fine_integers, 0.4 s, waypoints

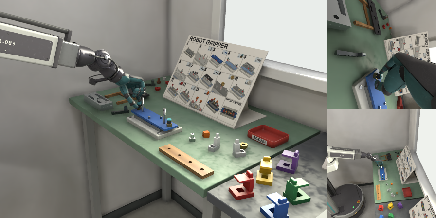R 647 -194 59, 4 -50 -86, 99 10 -1, 6, tips 15 29 122, 15 66 123, 6 35 81, -9 30 72, -18 31 64. Base. Camera -281 -968 529, 76 53 -38, 58 -82 0
64653,-19431,5880,18139,20209,-5052,624,1461,2910,12171,1525,6555,12266,623,3513,8117,-854,3014,7203,-1786,3085,6422,0,0,0

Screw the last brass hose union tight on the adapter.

64536,-19678,5823,12488,23593,-3391,613,1492,2931,12175,1501,6538,12310,623,3613,8617,-852,3185,7718,-1811,3247,6754,-3,5,0
